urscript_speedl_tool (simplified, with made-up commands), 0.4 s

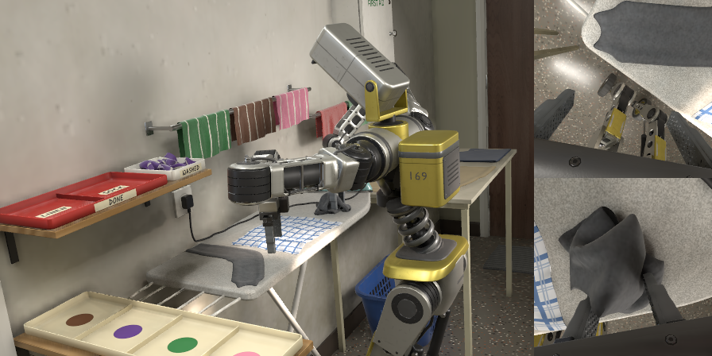R 184 600 2000, 0 100 0, 54 0 84, 48. L -34 530 1494, 0 100 0, 15 0 99, 110. Base. Camera 1513, -2 24 97, 99 10 0

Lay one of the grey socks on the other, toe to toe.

right: speedl(in_tool([0.000, 0.000, 0.000, 0.00, 0.00, 0.00]), a=5)
right: rq_move(181)
left: speedl(in_tool([0.000, 0.000, 0.000, 0.00, 0.00, 0.00]), a=5)
left: rq_move(0)
set_base([0.000, 0.000, 0.000])
